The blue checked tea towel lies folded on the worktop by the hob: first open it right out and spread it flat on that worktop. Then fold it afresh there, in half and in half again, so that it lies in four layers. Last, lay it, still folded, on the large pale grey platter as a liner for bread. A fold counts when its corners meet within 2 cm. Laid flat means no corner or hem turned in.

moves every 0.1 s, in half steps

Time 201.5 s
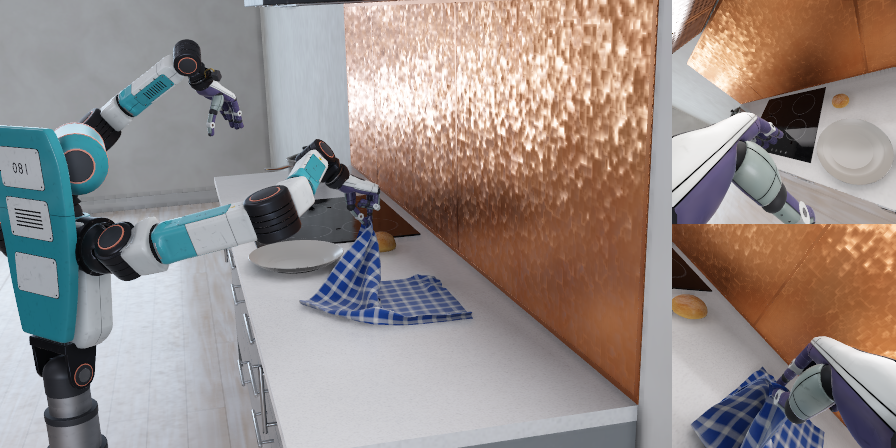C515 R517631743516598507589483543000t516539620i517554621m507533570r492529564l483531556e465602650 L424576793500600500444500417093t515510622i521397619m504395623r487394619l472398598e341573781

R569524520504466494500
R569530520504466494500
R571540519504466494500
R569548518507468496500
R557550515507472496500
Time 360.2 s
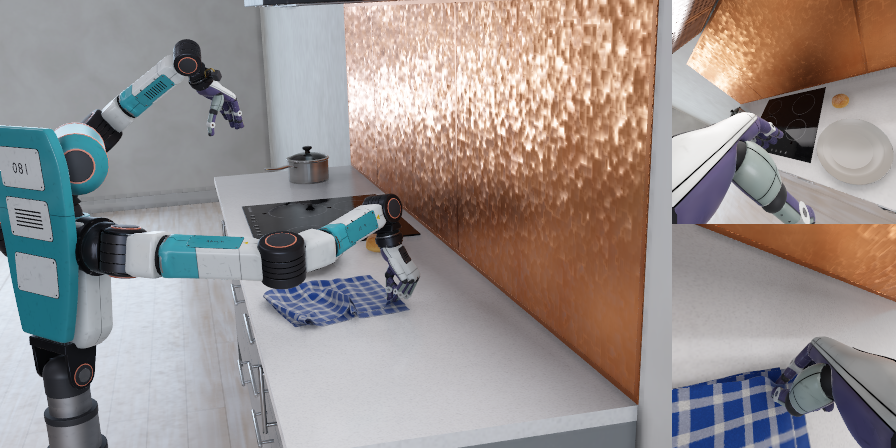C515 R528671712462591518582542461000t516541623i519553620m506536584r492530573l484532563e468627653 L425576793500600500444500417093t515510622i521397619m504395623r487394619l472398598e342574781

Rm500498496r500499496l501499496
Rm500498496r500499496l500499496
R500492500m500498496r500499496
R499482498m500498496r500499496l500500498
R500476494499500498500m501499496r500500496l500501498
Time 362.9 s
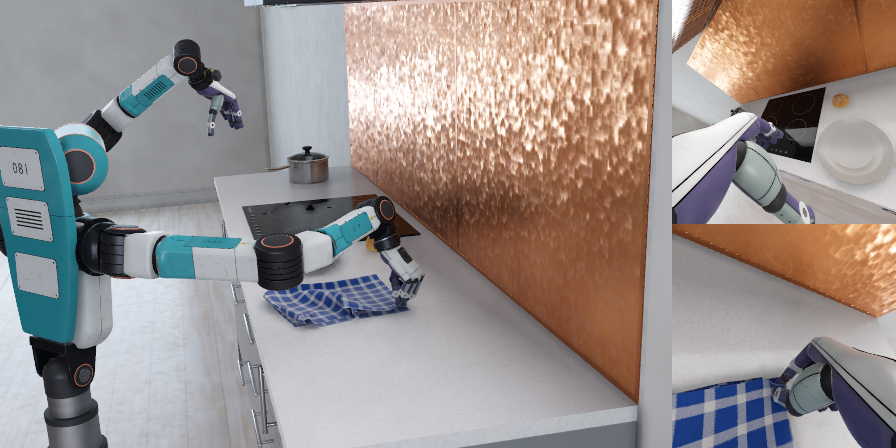C515 R532672705477597511587525459000t516541623i519553620m507533571r492528564l483531556e467626647 L424576793500600500444500417093t515510622i521397619m504395623r487394619l472398598e342574781

R502500499498502494500
R504500499494502487500t500509496i500494498m500500503r500501502l501499504
R504500499493500485500t499499499i499503501m499501510r500501506l501499507
R503500497493500485500t499498499i499504501m499503513r499502511l499501509
R503500495493500485500t499494500i498508502l499501507
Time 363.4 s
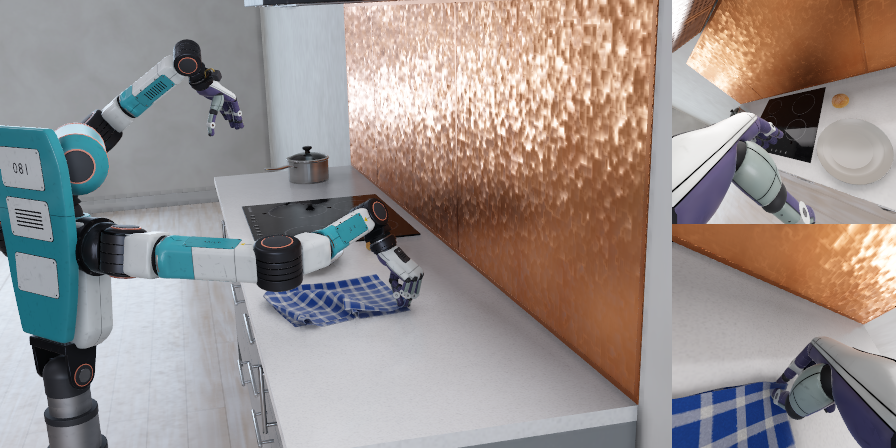C515 R534672704488599505589513457000t515539622i517556621m506535581r492530574l483531564e466626646 L424576793500600500444500417093t515510622i521397619m504395623r487394619l472398598e342574781

R503500497493500485500t500498500i499503501m500502507r499502506 L499498498
R502500499494500487500t500497500i499503501m500501504r500501503l500501506
R503500503494500489500t500495500i499505501 L499500503
R504500501496500493500t500491500i499508501l500501502
R506500498t500489500i499510501l500501501 L497498499
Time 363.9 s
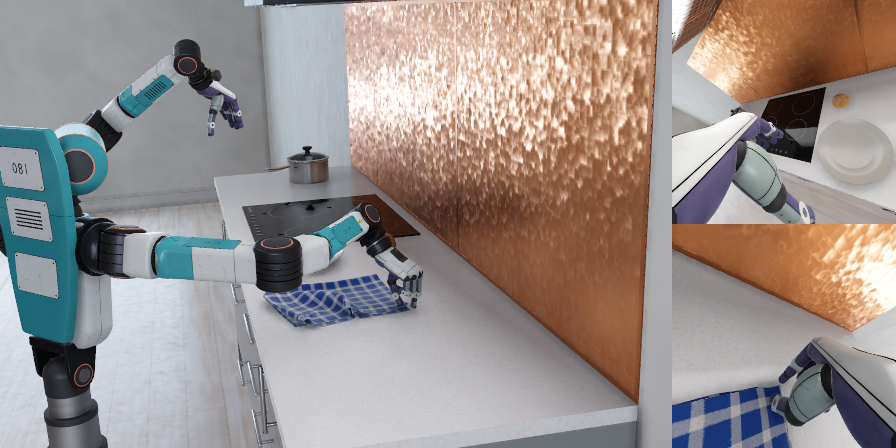C515 R535672704498600500590502456006t515530622i516566623m506536587r491531578l482532569e466627646 L424576793500600500444500417093t515510622i521397619m504395623r487394619l472398598e342574781

R511500494
R514498491t500496500
R513484489i500501500l500500501 L499500498
R508470493502498499500t500501500i500499500
R497468499501490497500t500498500i500502500
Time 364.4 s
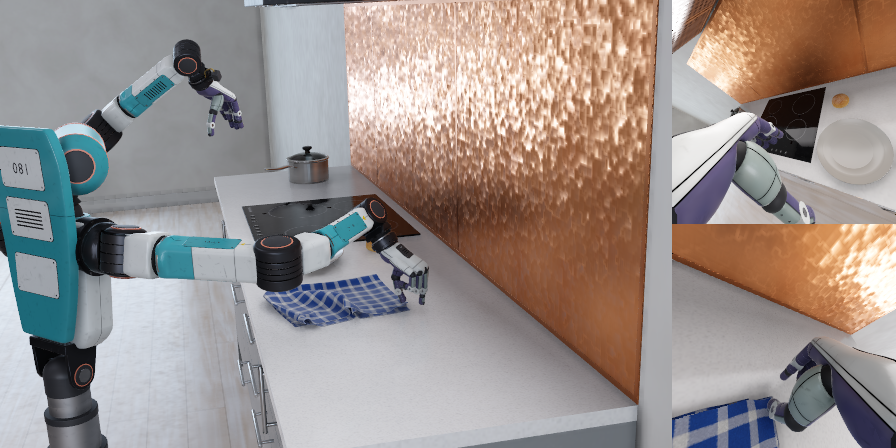C515 R539668702498600501591502458013t515525622i515570623m506536587r491531578l482532570e466626646 L424576793500600500444500417093t515510622i521397619m504395623r487394619l472398598e342574781

R489474504499480498500t500495500i500505500
R481482506499472498500
R477486507500466500500
R476488510500464500500
R476490510499466498500
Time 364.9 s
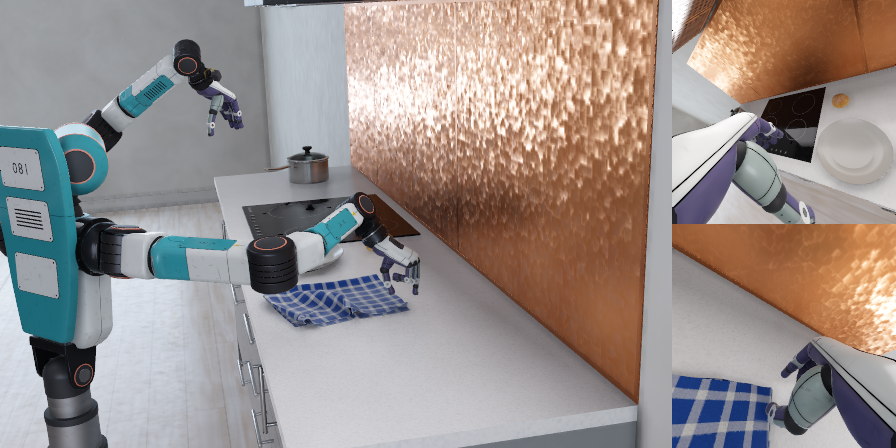C515 R534664704499600500598501482021t515520622i515575623m506536587r491531578l482532570e464624639 L424576793500600500444500417093t515510622i521397619m504395623r487394619l472398598e342574781

R479492507499466498500
R483494506500466500500
R489498504500466500500
R494504502502468499500
R498504501503480501500
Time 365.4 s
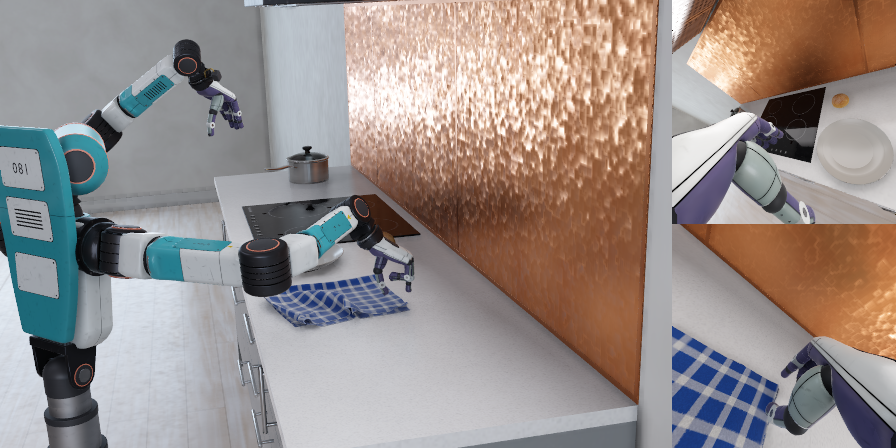C515 R530664705500600500599500516021t515520622i515575623m506536587r491531578l482532570e461623632 L424576793500600500444500417093t515510622i521397619m504395623r487394619l472398598e342574781

hold
hold
L497498499
R500498500500500500500
hold
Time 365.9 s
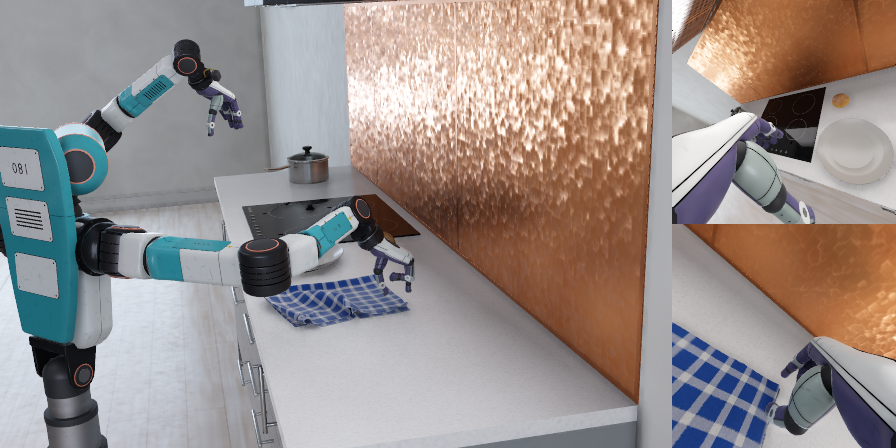C515 R530664706499600500598501518021t515520622i515575623m506536587r491531578l482532570e461623631 L424576793500600500444500417093t515510622i521397619m504395623r487394619l472398598e342574781

R501510497500496500500
R502530493499490498500
R504542492499490498500
R501540496
R500526500
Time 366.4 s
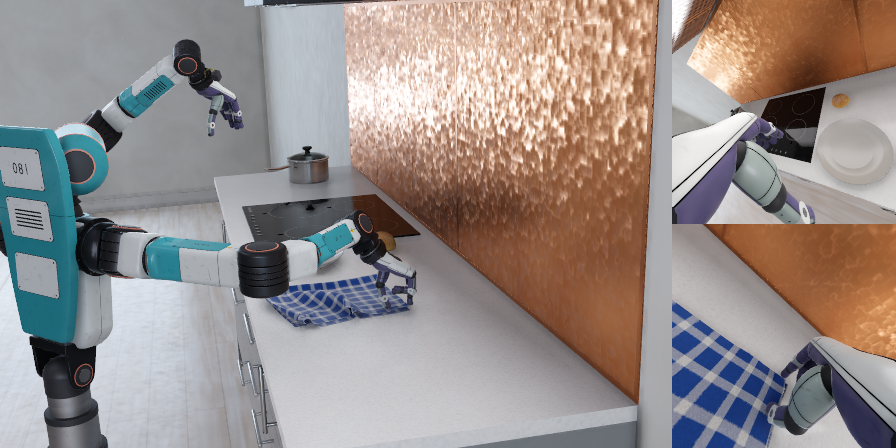C515 R531673705500600500597500523021t515520622i515575623m506536587r491531578l482532570e460624630 L424576793500600500444500417093t515510622i521397619m504395623r487394619l472398598e342574781

R498510501
hold
R500500500
R500500500
L500498500
Rt501500500
R500502500
R500504500
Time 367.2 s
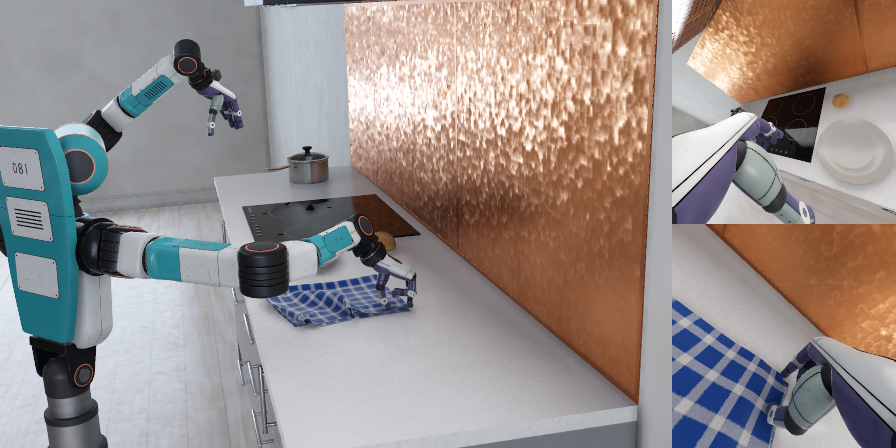C515 R531673705500600500597500523021t515520622i515575623m506536587r491531578l482532570e460624630 L424576793500600500444500417093t515510622i521397619m504395623r487394619l472398598e342574781

hold
R500504500
R500506500
L500500500
hold
Rt501501500i500498500
Rt501503500i500494500
R500506500t501508499i501490499m500499497r500499496l501499498
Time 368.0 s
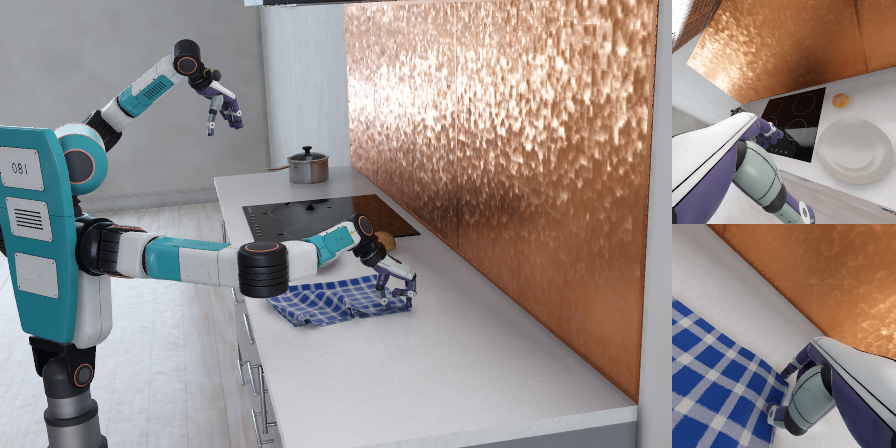C515 R531674705500600500597500523018t515520622i515571623m506536587r491531578l482532570e460624630 L424576793500600500444500417093t515510622i521397619m504395623r487394619l472398598e342574781

Rt501509499i501490499m500498496l501499496
R500506500t501509499i501492499m500498496r500499496l502499496
Rt501508499i500494499m500498496r500499496l502499496
R499506498t501509498i501492498m500498496r500499496l501500496
Rt501512497i501489497m500499496r500499496l501499496
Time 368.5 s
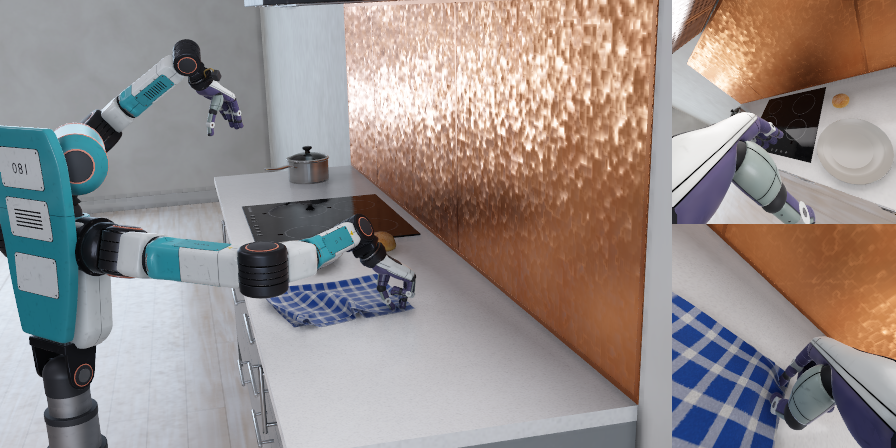C515 R531674705500600500597500523000t516533619i517557621m506533580r492530572l483531563e460624630 L424576793500600500444500417093t515510622i521397619m504395623r487394619l472398598e342574781

Rt501512496i502488496m500499496r500499496l501500496
R500504500t501513496i502488496m501499496r500499496
R500504500t501509497i502491497m501499496r500499496l500500498
Ri501492498m500499496r500499496l500500498
Rt500509498i501491497m500500496r500500496
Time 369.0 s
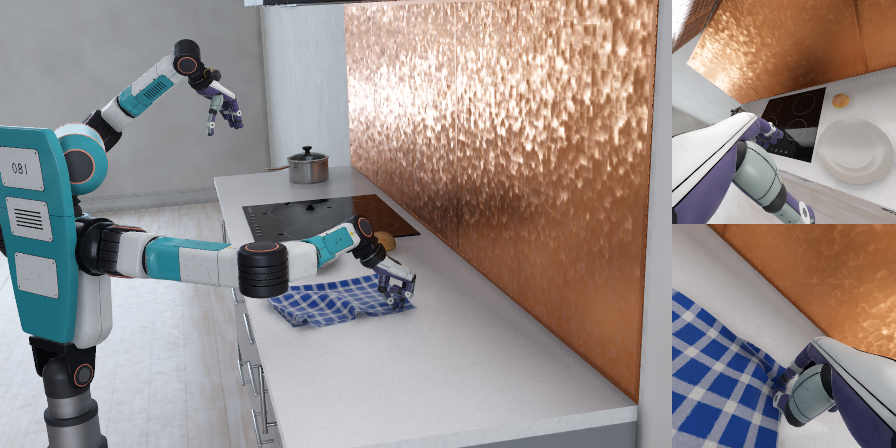C515 R531674705500600500597500523000t516538619i517554620m507532574r492528567l483530558e460624630 L424576793500600500444500417093t515510622i521397619m504395623r487394619l472398598e342574781

Rt500508500i501493498m500500497r500500496l500501498
Rt500506500i501494498m500500497
Rt500503501i501496499m500501500r500501498l500500501
Rt500503500m500501503r500501501l501500504
Rt501512496i502486495m500501505r500501502l501500505
Rt503522490i504476489m500500503
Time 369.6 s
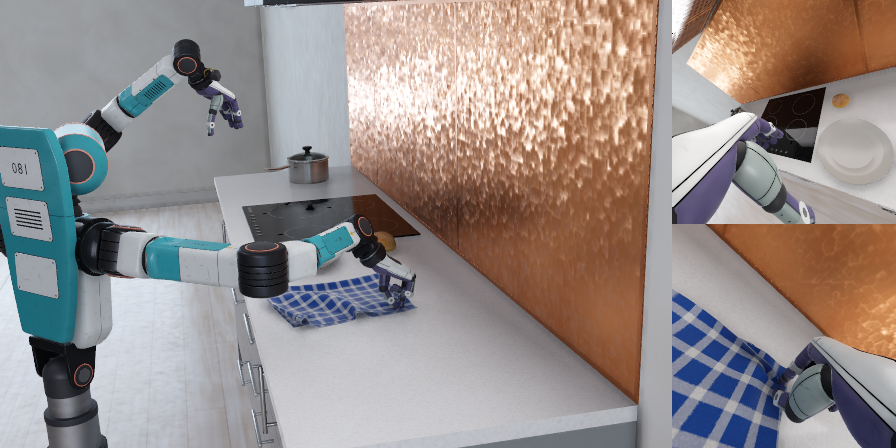C515 R531674705500600500597500523000t516540620i517555621m507533574r492529567l483531559e460624630 L424576793500600500444500417093t515510622i521397619m504395623r487394619l472398598e342574781

Rt504526486i506471485m500500499r500500497l500500501
Rm500500497l500500499
Rt504526487i506471485m500500496l500500498
Rr500500496
Rl501500499
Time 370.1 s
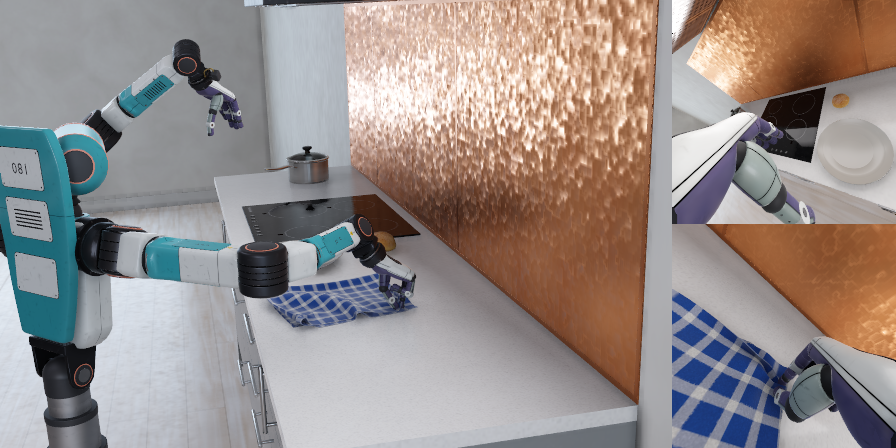C515 R531674705500600500597500523000t515541620i517555621m507533571r492529565l483531558e460624630 L424576793500600500444500417093t515510622i521397619m504395623r487394619l472398598e342574781

Rm500500499
hold
hold
R499492498
R500478500
R500466506
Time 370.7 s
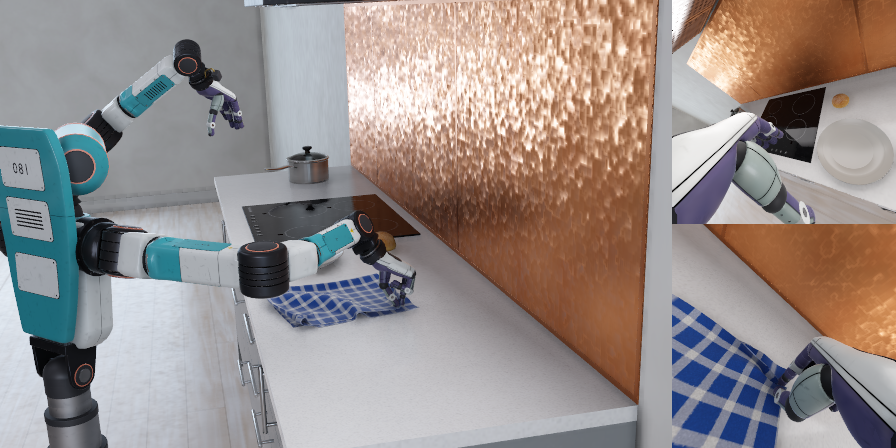C515 R531671705500600500597500523000t515541620i517555621m507533570r493529564l483531557e460624630 L424576793500600500444500417093t515510622i521397619m504395623r487394619l472398598e342574781

R497458511
R496456514
R496458514
R497474509
R499490503
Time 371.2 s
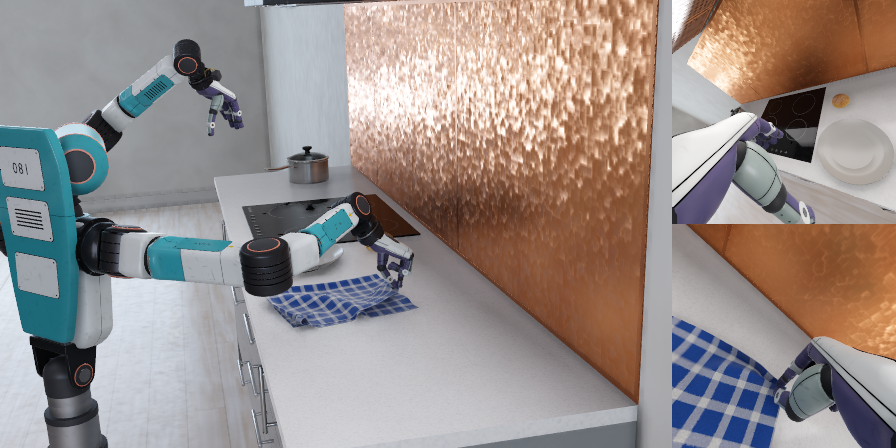C515 R530662708500600500597500523000t515541620i517555621m507533570r493529564l483531557e462623633 L424576794500600500444500417093t515510622i521397619m504395623r487394619l472398598e342574781

hold
R499498498
hold
L499500503
hold
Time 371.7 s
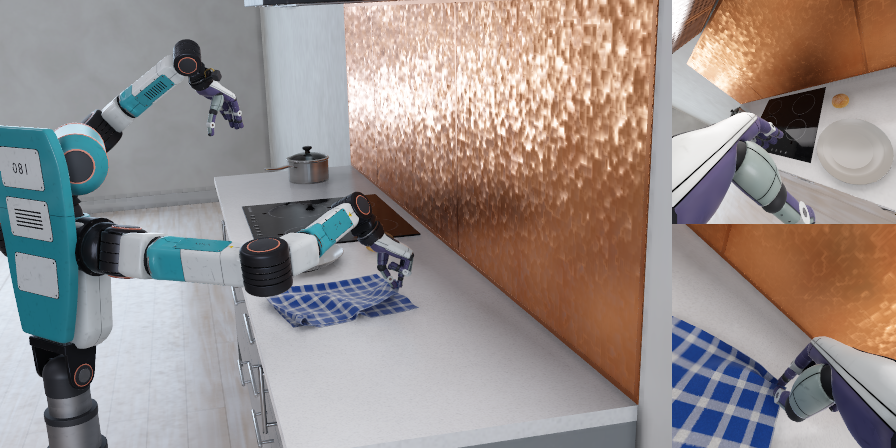C515 R530662708500600500597500523000t515541620i517555621m507533570r493529564l483531557e462623633 L424576793500600500444500417093t515510622i521397619m504395623r487394619l472398598e342574781

hold
hold
hold
R499498496
hold
hold
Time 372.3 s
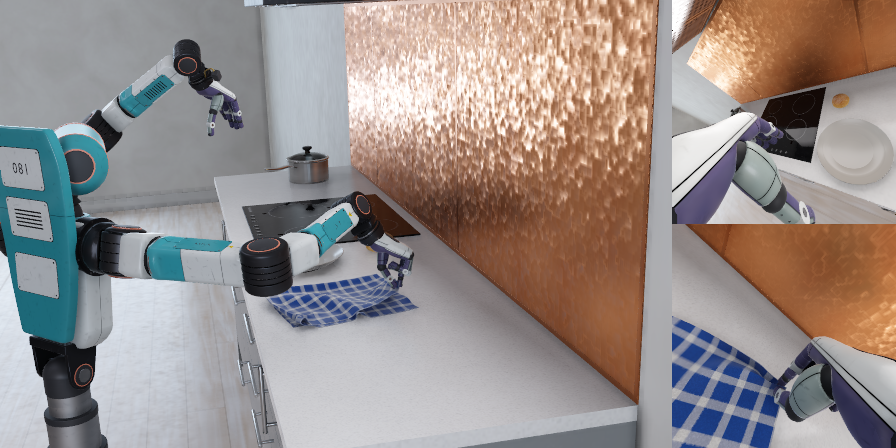C515 R530662708500600500597500523000t515541620i517555621m507533570r493529564l483531557e462623633 L424576793500600500444500417093t515510622i521397619m504395623r487394619l472398598e342574781

hold
hold
hold
hold
hold
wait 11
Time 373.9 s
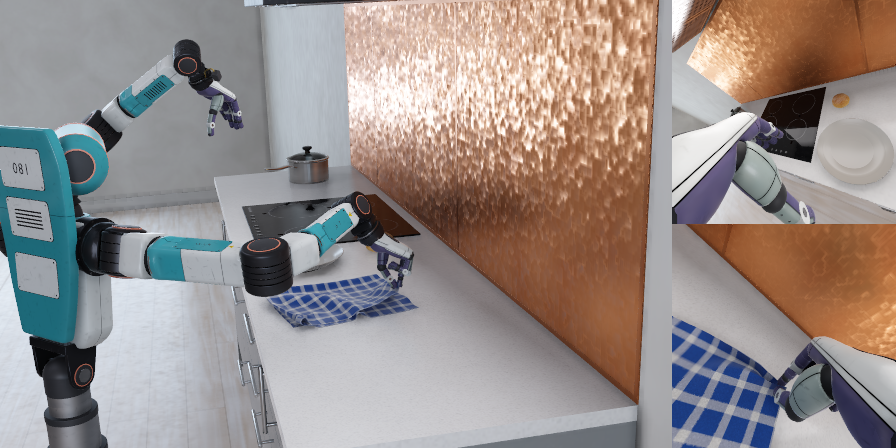C515 R530662708500600500597500523000t515541620i517555621m507533570r493529564l483531557e462623633 L424576793500600500445500417093t515510622i521397619m504395623r487394619l472398598e342574781

R500500500
R499500498
R499500498
R499498498t504526486
hold
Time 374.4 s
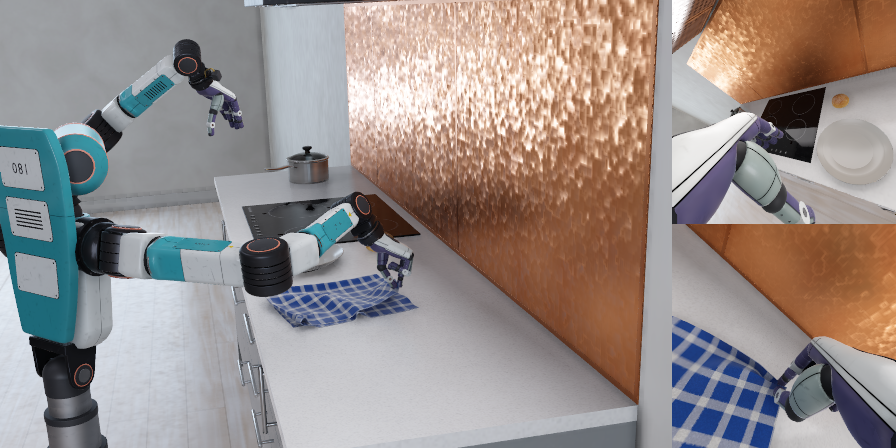C515 R530662708500600500597500523000t515541620i517555621m507533570r493529564l483531557e462623633 L424576793500600500444500417093t515510622i521397619m504395623r487394619l472398598e342574781

hold
R501512496500496500500
R503524491501494502500
R505528490501496502500
R504526492500496500500
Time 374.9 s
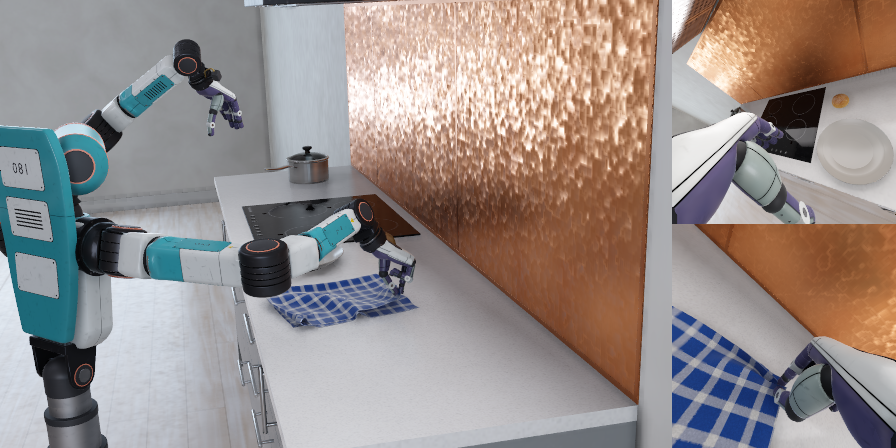C515 R531666707499600500597501526000t515541620i517555621m507533570r493529564l483531557e461624631 L424576793500600500444500417093t515510622i521397619m504395623r487394619l472398598e342574781

R500526494
R499522496t504525487r499500499
R504514499t502519491i504478490m500500504r499500502l500500502
R506506500t501506498i502492497m499501511r499500503l500500505
R507502502t500494502i499505501m499502510r499501509l500501512
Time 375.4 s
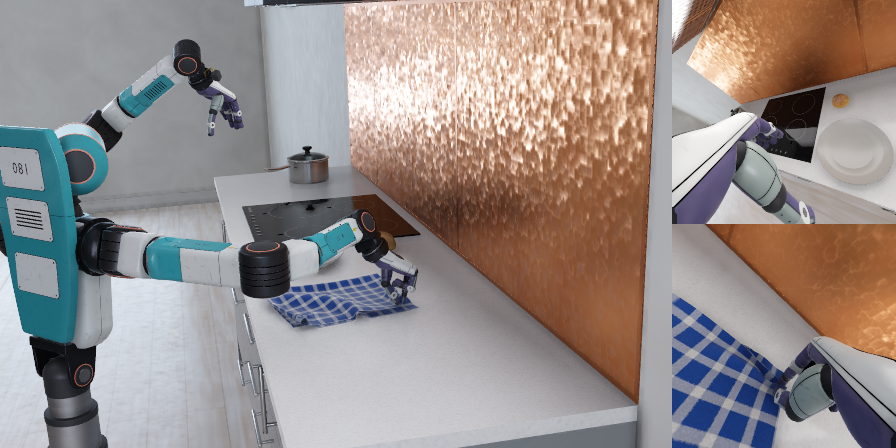C515 R532671706500600500596501527000t516541620i517556621m507533575r492529566l483531558e461624631 L424576793500600500444500417093t515510622i521397619m504395623r487394619l472398598e342574781

R507500502i499504501m500501508l500501508
R507502502t499491502i498507501m500501506r500501504
R507502502t499495501i499503501m500502506r500501503l500501502
R507502502t500495500i499504501r500501503l500501502
R507500502t500494500i499506501r500501503l500501502
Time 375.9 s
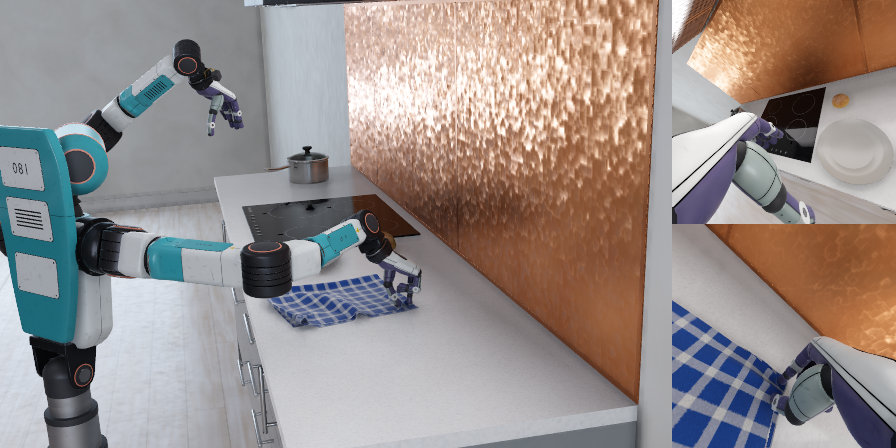C515 R534672707499600500596501527002t515532622i516563622m506536586r491531576l482532567e462625633 L424576793500600500444500417093t515510622i521397619m504395623r487394619l472398598e342574781

R507500502t500491500i499509501l500501504
R507502502t500492500i500508500l500500503
R509500503
R514494504i500502500
R509478503
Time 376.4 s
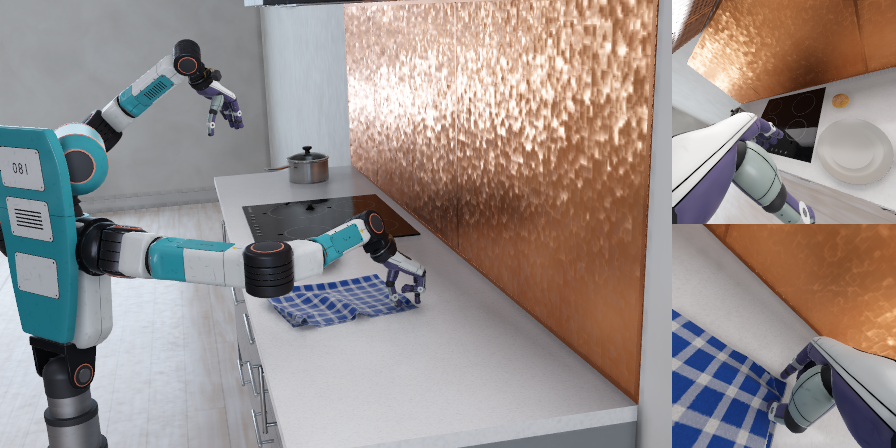C515 R537672707499600500596501527017t515523622i515572623m506536587r492531578l482532570e463625635 L424576793500600500444500417093t515510622i521397619m504395623r487394619l472398598e342574781

R500464500t500502500i500498500
R487462498500498500500t500499500i500501500
R478468497
R484482497500498500500
hold
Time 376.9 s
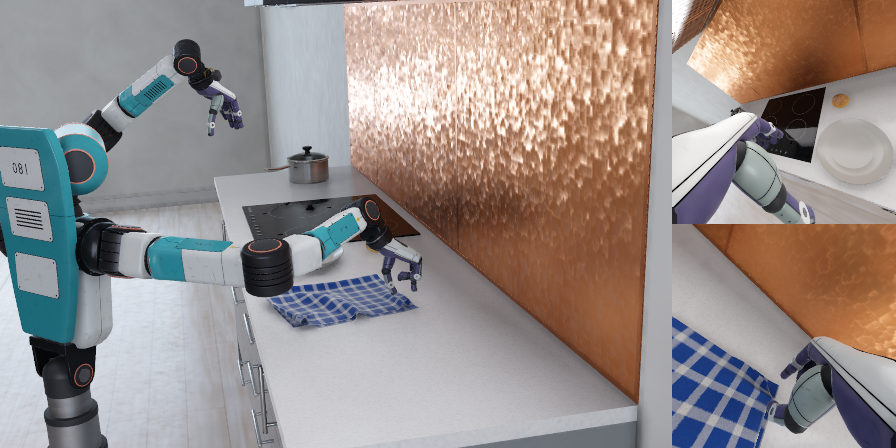C515 R534664707500600500596500528018t515522622i515573623m506536587r492531578l482532570e462624633 L424576793500600500444500417093t515510622i521397619m504395623r487394619l472398598e342574781

hold
hold
hold
hold
hold
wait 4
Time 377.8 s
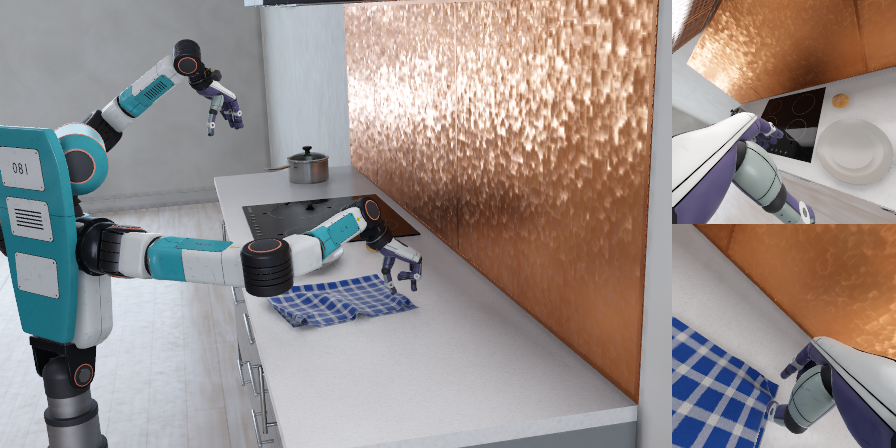C515 R534664707499600500596501528018t515522622i515573623m506536587r492531578l482532570e462624633 L424576793500600500444500417093t515510622i521397619m504395623r487394619l472398598e342574781

hold
hold
L497498499
hold
L499500503
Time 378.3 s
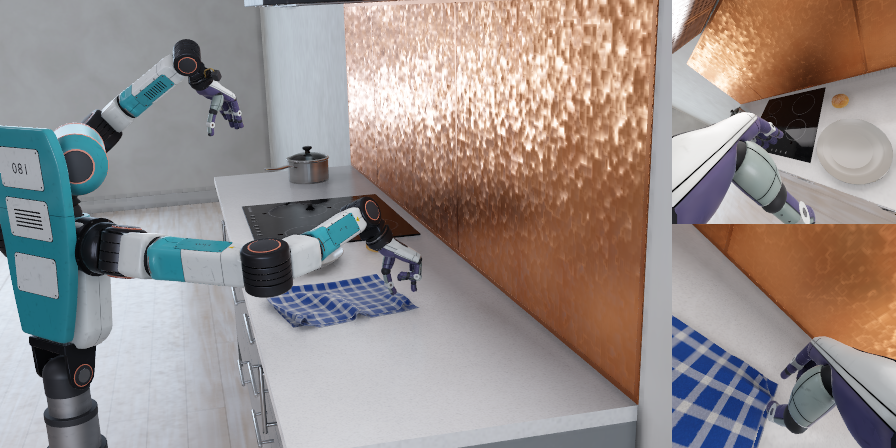C515 R534664707499600500596501528018t515522622i515573623m506536587r492531578l482532570e462624633 L424576793500600500444500417093t515510622i521397619m504395623r487394619l472398598e342574781

R499498503
hold
hold
hold
R499500496
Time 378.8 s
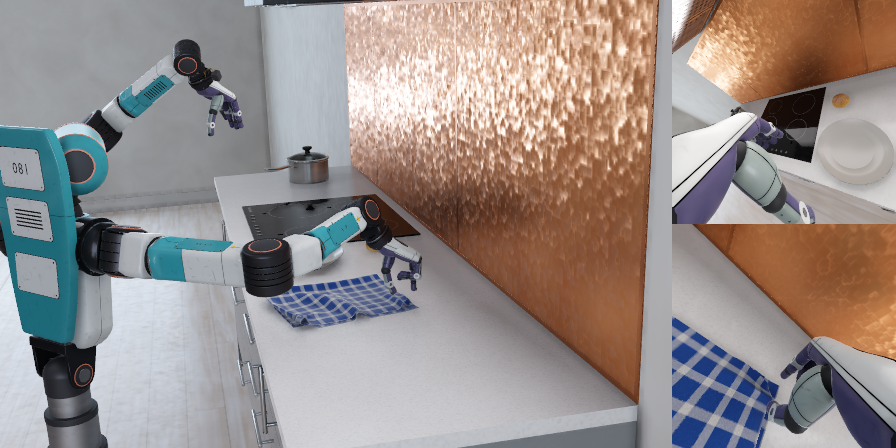C515 R534664707499600500596501528018t515522622i515573623m506536587r492531578l482532570e462624634 L424576793500600500445500417093t515510622i521397619m504395623r487394619l472398598e342574781

hold
hold
hold
R500498500
hold
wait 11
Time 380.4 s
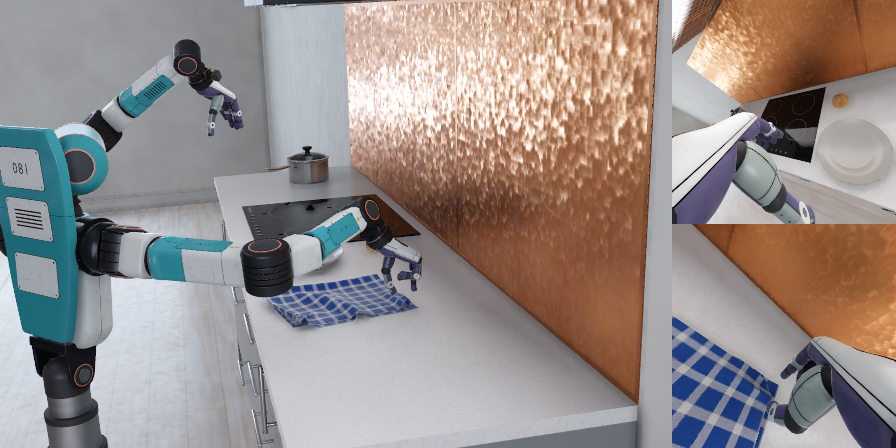C515 R534664707499600500596501528018t515522622i515573623m506536587r492531578l482532570e462624633 L424576793500600500444500417093t515510622i521397619m504395623r487394619l472398598e342574781

hold
hold
hold
L497498499
R500500500
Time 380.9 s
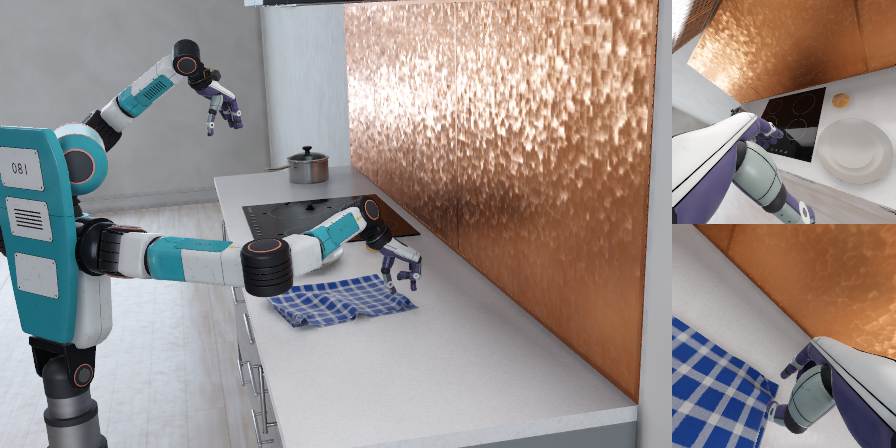C515 R534664707499600500596501528018t515522622i515573623m506536587r492531578l482532570e462624633 L424576793500600500444500417093t515510622i521397619m504395623r487394619l472398598e342574781

R500500500
hold
R499498498
hold
hold
hold
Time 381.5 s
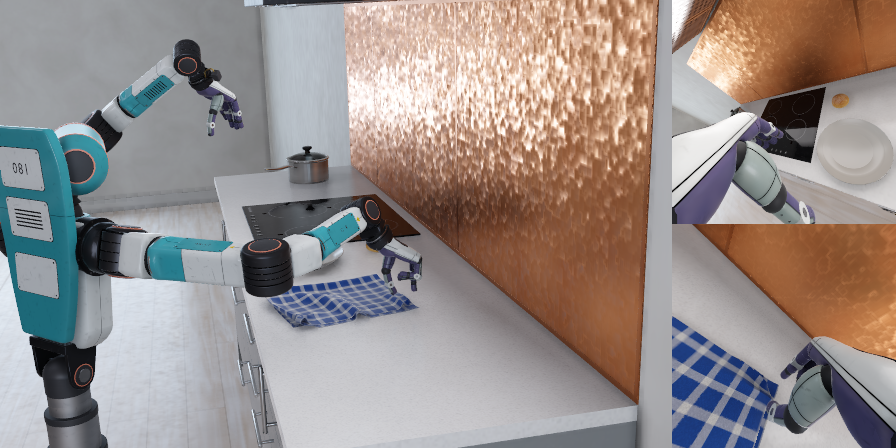C515 R534664707499600500596501528018t515522622i515573623m506536587r492531578l482532570e462624633 L424576793500600500444500417093t515510622i521397619m504395623r487394619l472398598e342574781

hold
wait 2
R496498501500502500500t500503500i500498500
R490496495499512504500t500499500i500501500
R481492487501526508500t500495500i500505500
R478490484501532510500 L500500500
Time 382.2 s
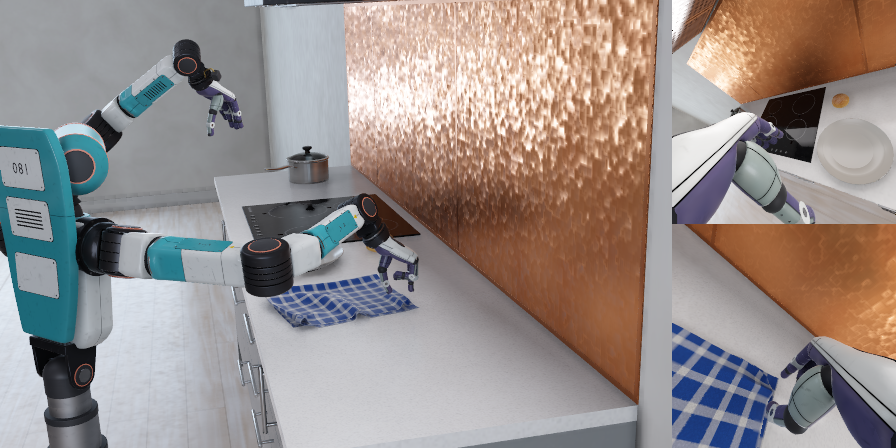C515 R531663705495600501599505515021t515520622i515575623m506536587r492531578l482532570e462624633 L424576793500600500444500417093t515510622i521397619m504395623r487394619l472398598e342574781

R478490484502532512500
R478490484502532512500
R478490484500532513500
R478490484500530513500
R478492484502530512500
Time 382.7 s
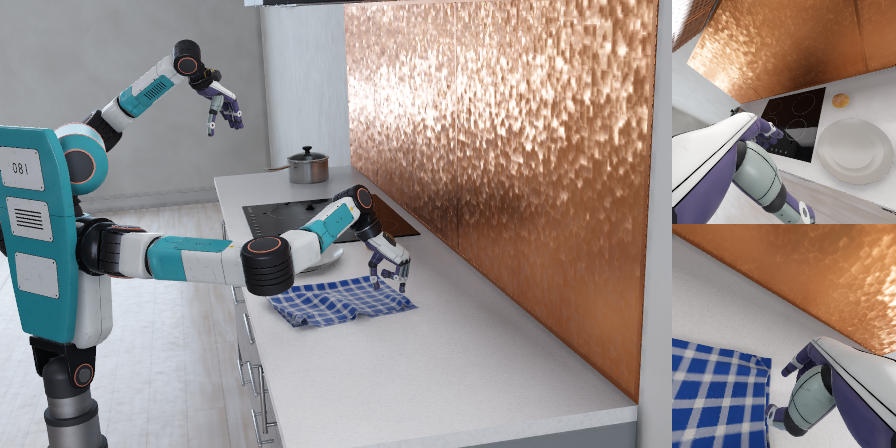C515 R525661701485599505598516486024t515518622i515577623m506536587r492531578l482532570e462623634 L424577793500600500444500417093t515510622i521397619m504395623r487394619l472398598e342574781

R478492484501532510500
R478492484499532511500
R477494487500532513500
R479494486502532512500
R481496485504530511500
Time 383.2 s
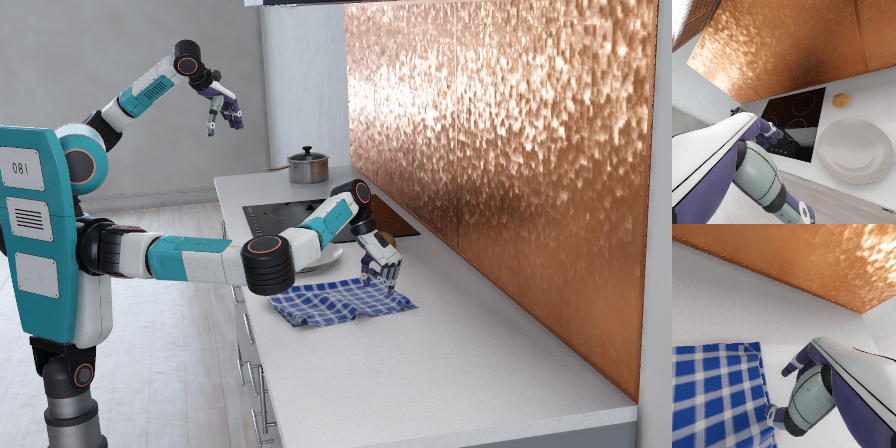C515 R519659698477597513587526457024t515518622i515577623m506536587r492531578l482532570e462623634 L424577793500600500444500417093t515510622i521397619m504395623r487394619l472398598e342574781

R481500485504530511500
R481502487505532509500
R482504489507532508500
R482506489509530508500
R482508491509530508500
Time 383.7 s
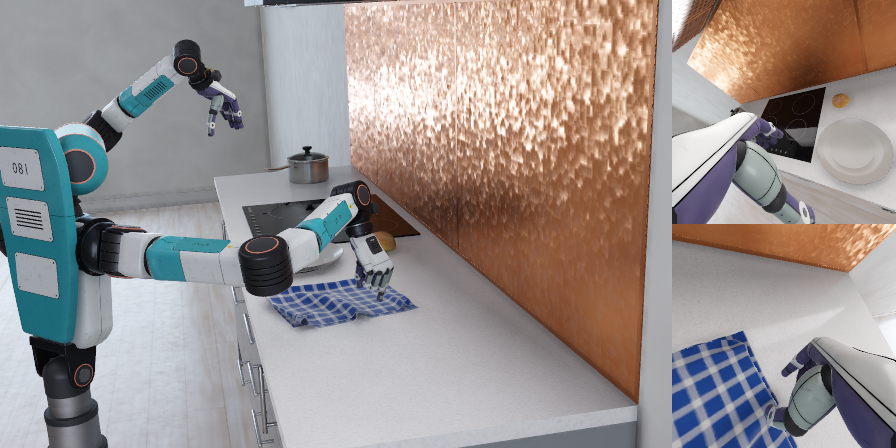C515 R514660695475594525570535438024t515518622i515577623m506536587r492531578l482532570e461623632 L424576793500600500444500417093t515510622i521397619m504395623r487394619l472398598e342574781

R482508491509532508500
R482508491509532508500
R482508491509530508500
R482508491509530510500
R482508491509532510500
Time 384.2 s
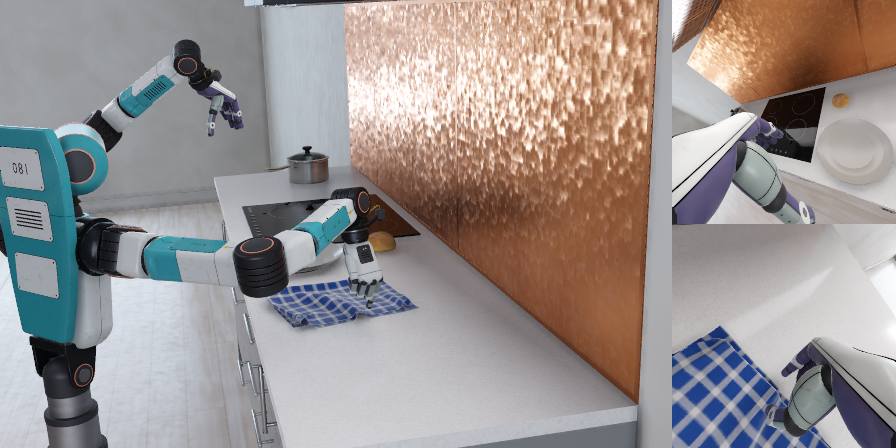C515 R509663693479588541543547423024t515518622i515577623m506536587r492531578l482532570e460622628 L424576793500600500444500417093t515510622i521397619m504395623r487394619l472398598e342574781

R483508493509530508500
R490504495504518505500
R495500497
hold
hold
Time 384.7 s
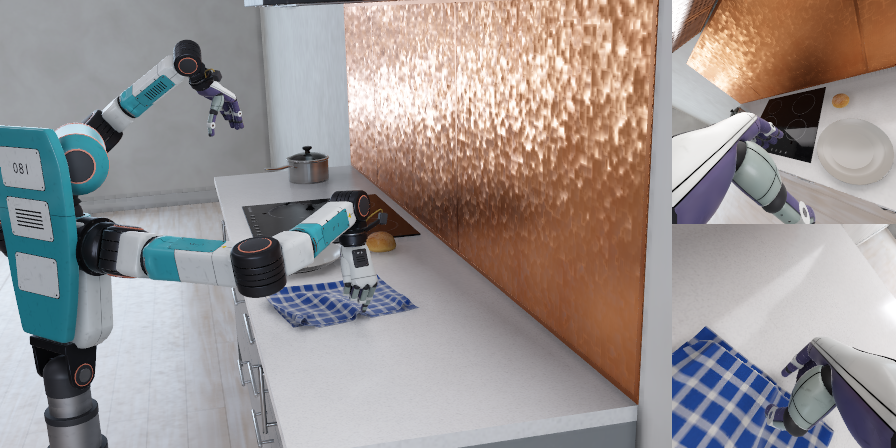C515 R507664693481587546532550420024t515518622i515577623m506536587r492531578l482532570e458621626 L425577794500600500444500417093t515510622i521397619m504395623r487394619l472398598e342574781

R499498498
hold
R499510504 L501498502
R499526511 L499498503
R497530516501498497500
